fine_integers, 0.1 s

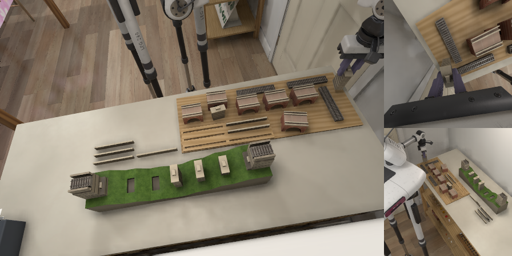R 746 319 103, 1 0 -100, -62 -79 -1, 22. Base. Camera 932 -302 670, -46 16 -87, 52 85 -12
74576,31904,10308,-29656,10273,-133,2160,0,0,0

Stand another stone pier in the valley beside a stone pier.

74306,28562,13858,-29724,10086,-128,1670,11,22,0
